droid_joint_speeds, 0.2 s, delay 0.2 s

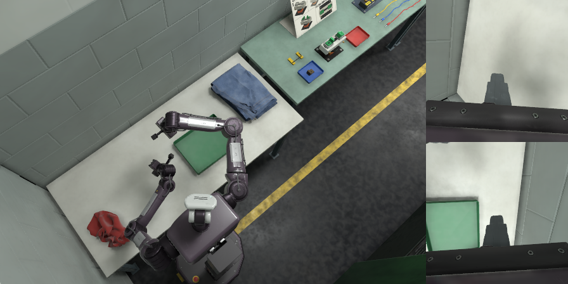R joints 103 40 -88 90 -84 -6 43, 603 -178 422, 37 5 -93, 92 11 37, 0. L joints 40 10 -74 93 35 -95 -38, 536 -22 234, 59 18 -79, -75 -23 -62, 0. Torso joints 882. Base. Camera -140 115 2206, 27 -24 -93, -64 -77 1

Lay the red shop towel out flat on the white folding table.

[0.02, 0.00, -0.13, 0.12, 0.13, 0.04, 0.14, 1.00, -0.08, 0.12, 0.02, 0.11, 0.08, -0.02, 0.06, 1.00, 0.009, 0.000, 0.000, 0.00]
